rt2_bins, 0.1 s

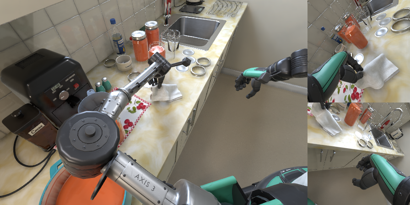R 439 -119 104, -1 0 -100, 99 14 -1, 36, tips 15 21 124, 21 72 125, 4 72 125, -13 73 122, -27 75 109. L 612 201 93, 4 0 -100, -100 4 -4, 2, tips 12 -33 125, 21 -49 125, 4 -52 127, -12 -47 122, -27 -49 109. Camera 99 322 576, 64 -11 -76, -25 -97 -7

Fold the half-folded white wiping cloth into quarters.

0 128 128 128 128 128 128 159 128 128 128 128 128 128 128 128 128 128 128 128 128 128 128 126 128 128 128 138 127 255 128 128 128 128 128 128 128 128 128 128 128 128 128 128 128
